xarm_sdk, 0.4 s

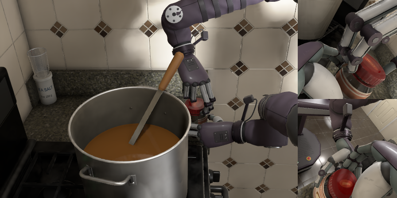R 557 -221 1035, 1 0 -100, -50 86 0, 75, tips 15 -3 139, 24 87 140, 6 87 141, -9 32 70, -23 32 62. L 562 -218 972, 47 -81 -35, -87 -50 0, 63, tips 15 -3 140, 24 -80 141, 7 -82 141, -9 -36 58, -23 -36 52. Camera 581 674 1668, 11 -82 -57, -99 -10 -5
right.set_servo_cartesian([557.2, -220.8, 1035.3, -179.8, 0.3, -149.8])
right.set_gripper_position(559)
right.move_thumb(15.2, -3.0, 139.3)
right.move_index(24.0, 87.2, 140.1)
right.move_middle(6.1, 86.8, 140.6)
right.move_ring(-8.8, 32.1, 69.7)
right.move_little(-22.7, 32.0, 62.2)
left.set_servo_cartesian([561.8, -218.5, 971.8, -179.6, -69.8, -60.5])
left.set_gripper_position(467)
left.move_thumb(15.4, -3.4, 140.2)
left.move_index(23.8, -80.1, 140.9)
left.move_middle(6.6, -82.2, 140.9)
left.move_ring(-8.9, -36.3, 57.8)
left.move_little(-22.8, -36.0, 52.3)

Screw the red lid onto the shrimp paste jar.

right.set_servo_cartesian([558.3, -220.9, 1034.4, -180.0, -0.1, -151.2])
right.set_gripper_position(460)
right.move_thumb(15.4, 3.8, 140.3)
right.move_index(24.0, 78.5, 141.1)
right.move_middle(6.1, 78.2, 140.7)
right.move_ring(-8.9, 32.0, 69.5)
right.move_little(-22.7, 32.0, 61.5)
left.set_servo_cartesian([561.9, -218.4, 972.0, -179.7, -69.9, -60.4])
left.set_gripper_position(355)
left.move_thumb(17.8, -43.6, 132.1)
left.move_index(21.4, -58.5, 135.9)
left.move_middle(6.1, -61.1, 136.2)
left.move_little(-22.8, -36.1, 52.2)
